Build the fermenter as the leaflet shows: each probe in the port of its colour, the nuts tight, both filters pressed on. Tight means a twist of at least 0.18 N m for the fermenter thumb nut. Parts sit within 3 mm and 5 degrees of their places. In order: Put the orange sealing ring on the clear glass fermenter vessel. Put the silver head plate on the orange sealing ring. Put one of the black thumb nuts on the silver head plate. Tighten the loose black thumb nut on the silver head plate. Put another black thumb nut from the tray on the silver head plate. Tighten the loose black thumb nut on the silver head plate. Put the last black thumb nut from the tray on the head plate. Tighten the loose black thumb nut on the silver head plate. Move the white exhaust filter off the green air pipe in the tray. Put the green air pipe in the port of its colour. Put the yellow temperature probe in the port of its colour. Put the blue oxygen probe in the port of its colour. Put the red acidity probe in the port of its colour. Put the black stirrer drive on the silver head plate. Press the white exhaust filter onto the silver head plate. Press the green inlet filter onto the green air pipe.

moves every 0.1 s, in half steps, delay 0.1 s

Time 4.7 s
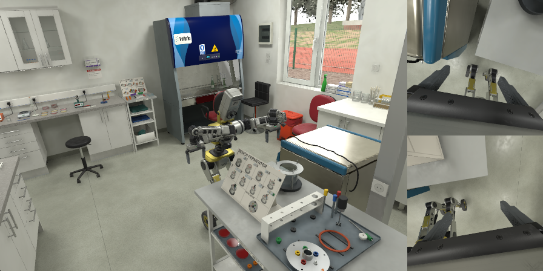C523 R475705632500600500416500445110e535668668 L620704696500600500416500445110e650680754

hold
R500496500 L500496500
R500488500e500488500 L500488500e500488500
R500476500e500474500 L500476500e500476500
R500464500e500464500 L500466500e500464500
R500456500e500458500 L500456500e500458500
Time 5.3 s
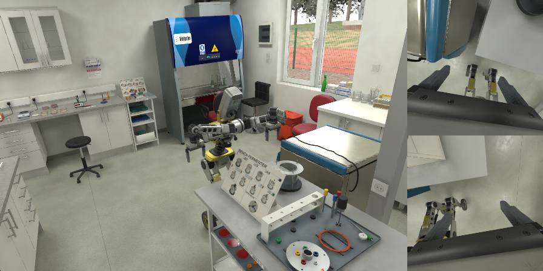C523 R475700632500600500416500445110e535663668 L620700696500600500416500445110e650676753

R500446500e497452501 L500446500e498452499
R500450500e497454501 L500450500e498454499
R500458500e498458499 L500458500e500458500
R500460500e500460500 L500460500e500458500
R500462500e500460500 L500460500e500460500
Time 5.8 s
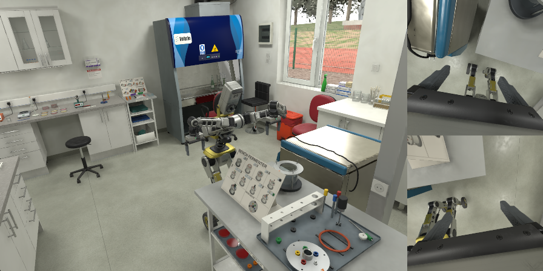C523 R475687632500600500416500445110e534652668 L620687696500600500416500445110e650663753

R500460500e500460500 L500460500e500460500
R500458500e500458500 L500458500e500458500
R500460500e500460500 L500460500e500460500
R500464500e500462500 L500462500e500462500
R500462500e500462500 L500462500e500462500
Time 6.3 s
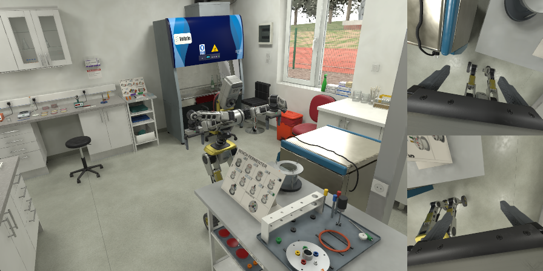C523 R475677632500600500416500445110e534641668 L620676696500600500416500445110e650653753

R500460500e500460500 L500460500e500460500
R500460500e500460500 L500462500e500460500
R500462500e500460500 L500462500e500462500
R500462500e501462498 L500462500e500462500
R500460500e501460498 L500460500e500460500
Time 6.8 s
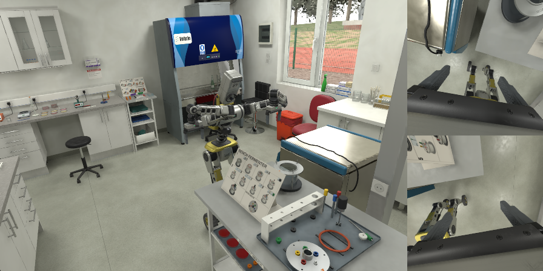C523 R475666632500600500416500445110e534630668 L620666696500600500416500445110e650642753

R500462500e501460498 L500462500e502460501
R500470500e503462499 L500470500e503464502
R500482500e503476499 L500482500e502476501
R500494500
hold
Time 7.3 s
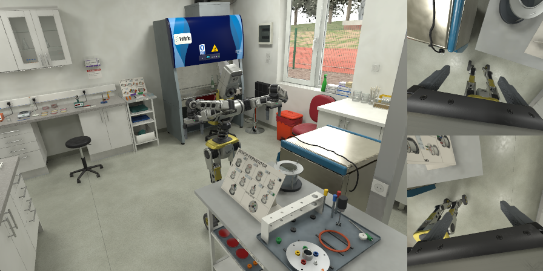C523 R475660632500600500416500445110e535623668 L620660696500600500416500445110e650635754

hold
L500498500
hold
E495500
E475501
E444502
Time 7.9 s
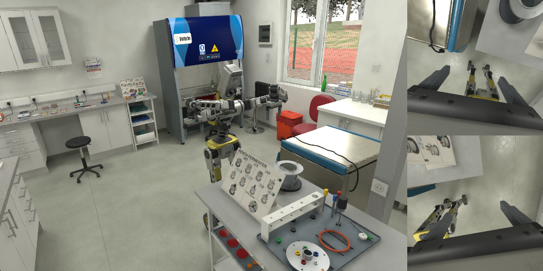C523 R475660632500600500416500445110e535623668 L620659696500600500416500445110e650635754

E409504
E382505
E369505
E371505
E390504
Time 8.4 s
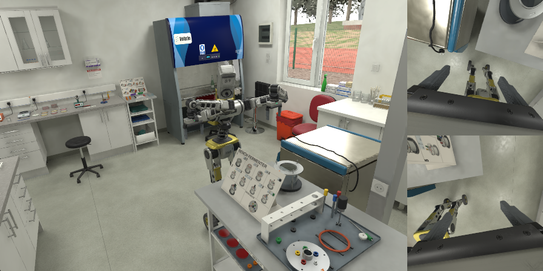C523 R475660632500600500416500445110e535623668 L620659696500600500416500445110e650635754

E423503
hold
hold
hold
hold
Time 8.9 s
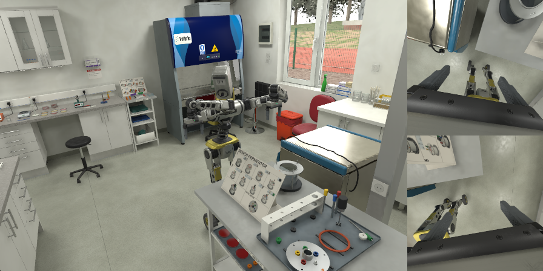C523 R475660632500600500416500445110e535623668 L620659696500600500416500445110e650635754

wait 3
B500500499
B500500495
B500500489
B500500483
B500500477
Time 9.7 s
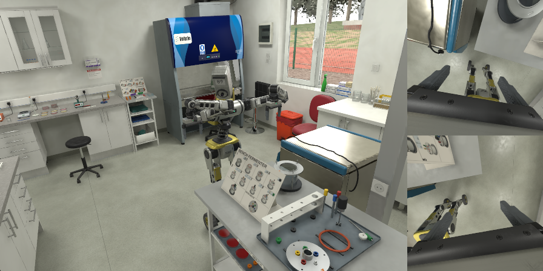C523 R471660633500600500415500448110e532623668 L618659693500600500415500448110e650635750

R498500501 B500500472
L499500498 B500500466
B500500461
B500500456
B500500451
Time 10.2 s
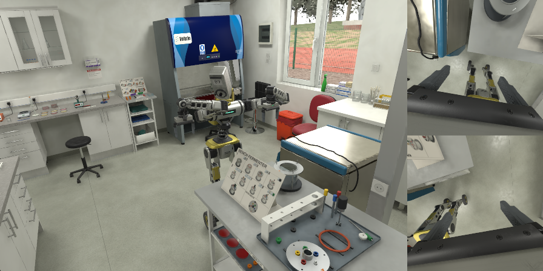C523 R455660642500600500409500459110e520623668 L608659682500600500409500459110e648635734

R498500501 B500500446
B500500441
B500500437
B500500433
L498500501 B500500429
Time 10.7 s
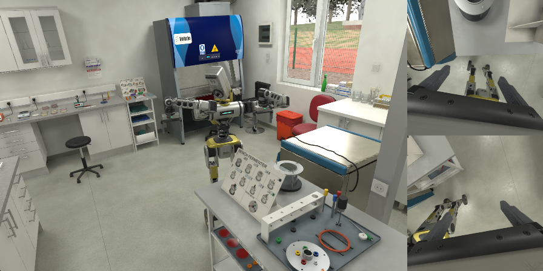C523 R431660662500600500402500480110e500623672 L590659667500600500402500481110e640635709

B500500426
B500500423
L499500499 B500500420
B500500418
R499500502 B500500416
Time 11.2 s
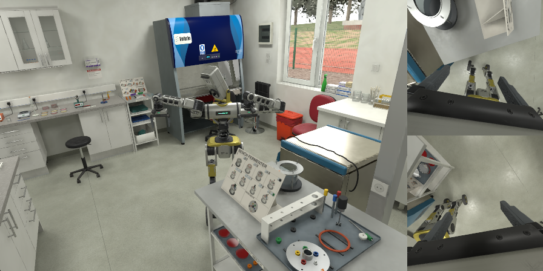C523 R408660694500600500400500509110e477623684 L561659653500600500400500509110e620635679

B500500415
B500500413
B500500412
B500500412
B500500412
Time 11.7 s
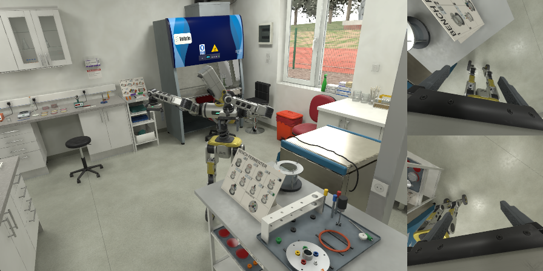C523 R393660736500600500409500540110e456623705 L525660649500600500409500540110e591635654

B500500413
B500500413
B500500414
B500500416
B500500418
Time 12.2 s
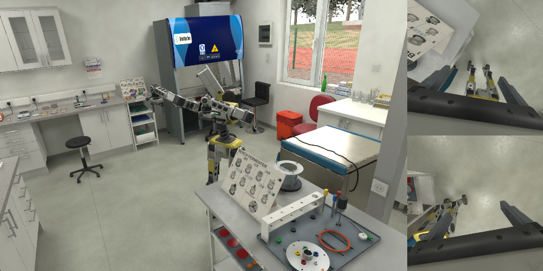C523 R393660780500600500426500567110e443623731 L491660656500600500426500567110e555635641

B500500420
B500500423
B500500426
B500500429
B500500433
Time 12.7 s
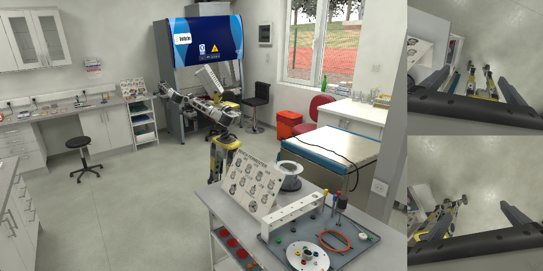C523 R404660817500600500448500585110e438623756 L464659671500600500448500585110e521635638

R499500498 L502500499 B500500437
B500500441
B500500445
B500500450
B500500456
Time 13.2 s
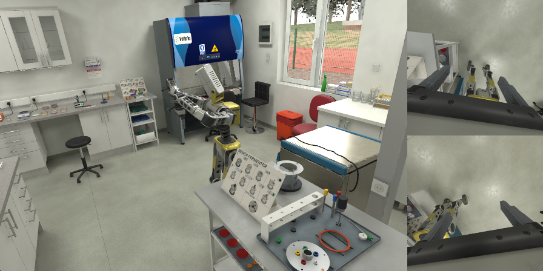C523 R420660843500600500467500594110e440623776 L447659687500600500467500594110e495635643

B500500461
B500500466
B500500471
R499500498 B500500477
L502500499 B500500483
